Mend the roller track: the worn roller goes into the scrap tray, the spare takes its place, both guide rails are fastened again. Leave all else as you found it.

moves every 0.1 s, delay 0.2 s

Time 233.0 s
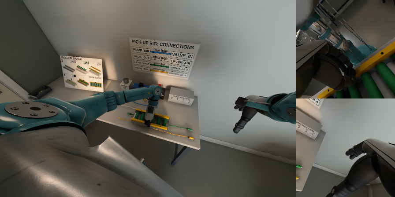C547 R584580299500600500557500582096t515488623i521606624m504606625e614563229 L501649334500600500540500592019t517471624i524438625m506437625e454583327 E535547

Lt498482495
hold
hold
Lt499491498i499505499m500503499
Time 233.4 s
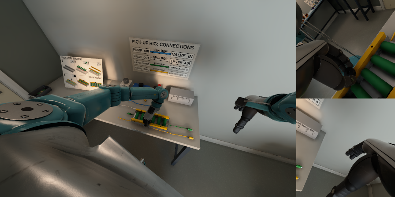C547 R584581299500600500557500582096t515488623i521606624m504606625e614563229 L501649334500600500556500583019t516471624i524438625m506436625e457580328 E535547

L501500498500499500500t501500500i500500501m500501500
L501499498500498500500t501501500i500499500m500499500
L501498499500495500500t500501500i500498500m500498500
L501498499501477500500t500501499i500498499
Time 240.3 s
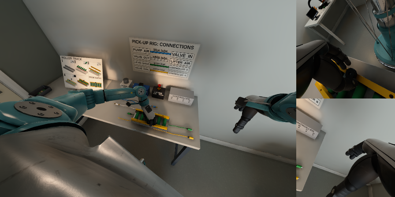C547 R584580299500600500557500582096t515488623i521606624m504606625e614563229 L501648334499600500419499559034t516478625i524429625m507429625e423580321 E535547

L500499499500460499500e476501483
L501499499500473499500e485509482
L501500499501479499500e491513482
L501500500501480499500e493516481
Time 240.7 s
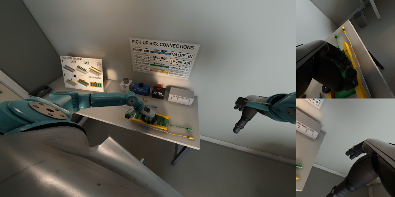C547 R584581299500600500557500582096t515488623i521606624m504606625e614563229 L502648334499600499400499500034t516478625i524429625m507429625e413581315 E535547

L502499499501481499500e498527471
L503500499500479500500e510549448
L500501501500474500500e527563425
L497503501501470501500e542559416
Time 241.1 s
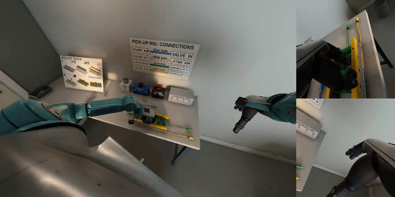C547 R584580299500600500557500582096t515488623i521606624m504606625e614563229 L503648334501600500403501474034t516478625i524429625m507429625e413593301 E535547

L497503500501470501500e552544423
L498503499500480501500e539523451
hold
hold
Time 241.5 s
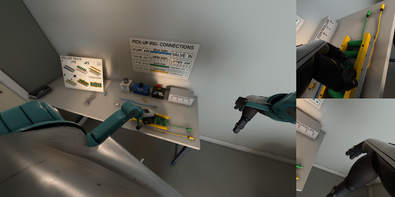C547 R584580299500600500557500582096t515488623i521606624m504606625e614563229 L501649334501600500421500438034t516478625i524429625m507429625e430612272 E535547

hold
hold
hold
hold
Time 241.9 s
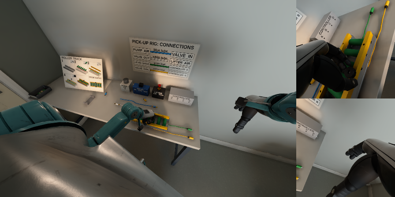C547 R584580299500600500557500582096t515488623i521606624m504606625e614563229 L501649334500600500421500439034t516478625i524429625m507429625e431612271 E535547

L501499500
hold
L501500500
hold
hold
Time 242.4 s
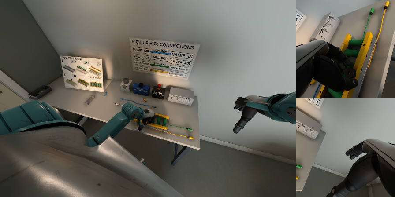C547 R584580299500600500557500582096t515488623i521606624m504606625e614563229 L502649334500600500421500439034t516478625i524429625m507429625e431612271 E535547

L500501500t499494500i500504500m500505500e504501497
L500502500500501500500e506502495
L499502500500502500500t500494500i500504500m500505500e506502495
L500500500500502500500t500499500i500504500m500505500e505502496
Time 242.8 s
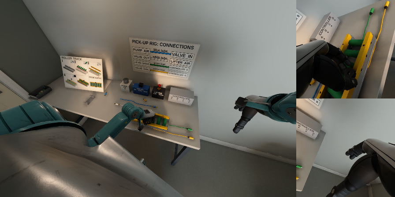C547 R584580299500600500557500582096t515488623i521606624m504606625e614563229 L502649334500600500420500440026t515473625i524432625m507433625e433612270 E535547

L500500500i500504500m500505500e503501499
L500500500500502500500i500504501m500500499e500500501
Li500504500m500499499
L500500500500505500500
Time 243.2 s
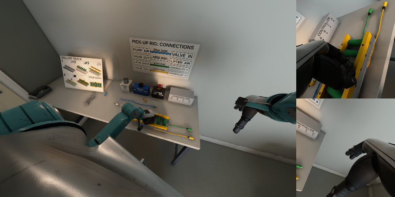C547 R584580299500600500557500582096t515488623i521606624m504606625e614563229 L502649334500600500419500441023t515474625i524436626m507435626e434613269 E535547

L500501500500523501500t500492498m500505499e494497518
L500501500500542501500t501486496i499505498m499508498
L500500500500552500500
L500500501499554500500t500486496i499505498
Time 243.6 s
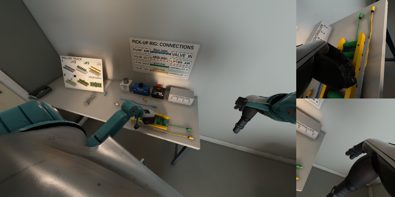C547 R584580299500600500557500582096t515488623i521606624m504606625e614563229 L502649334499600500404499471021t516472624i524438625m506436625e431611278 E535547

L500500501499553500500t499485496i499505498m500507498
L500499501499553499500t499483495i499506498
L501499501499554499500t499481494i499507498m500508497
L501500501499554500500
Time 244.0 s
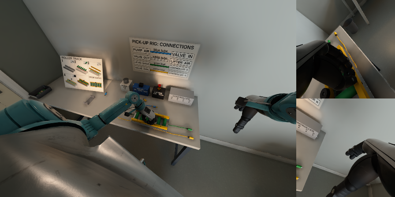C547 R584580299500600500557500582096t515488623i521606624m504606625e614563229 L501650334499600500412499547020t517472624i523439625m506437625e431603300 E535547

L502500501500554500500t498481494
L503499500500554500500e534476535
L503499500499554500500e531469536
L503499500499553500500e531467533
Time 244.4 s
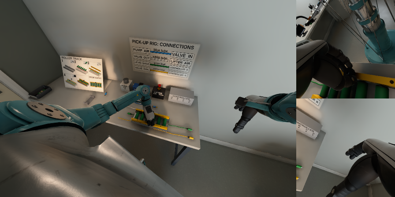C547 R584580299500600500557500582096t515488623i521606624m504606625e615563229 L501650334500600501472499596019t518472624i524439625m506437625e444595316 E535547

L504499499500553500500e531468527
L503499499500550500500t496482495e529470521
L503499499499532500500
L503499498499512500500
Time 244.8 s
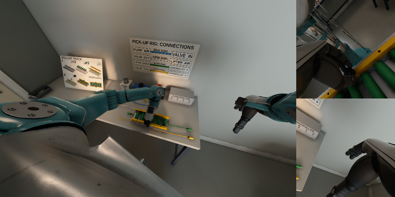C547 R584581299500600500557500582096t515488623i521606624m504606625e614563229 L501650334499600500552500586019t517471624i524438625m506436625e456581327 E535547

hold
hold
L500500500500500500500
hold
